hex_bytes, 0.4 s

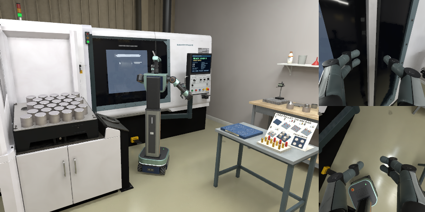R 409 724 3331, 22 90 36, 85 0 -53, 37, tips 0 -28 146, 12 27 146, -12 27 146. L -77 252 3779, 2 0 100, 100 0 -2, 55, tips 0 36 146, 12 -36 146, -12 -36 146. Base. Camera 926, 0 25 97, 100 -2 0

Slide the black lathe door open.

800800800800800800B308008008008008008008008008008077E9A1A8008008008F4800800800800800800800800800800800800
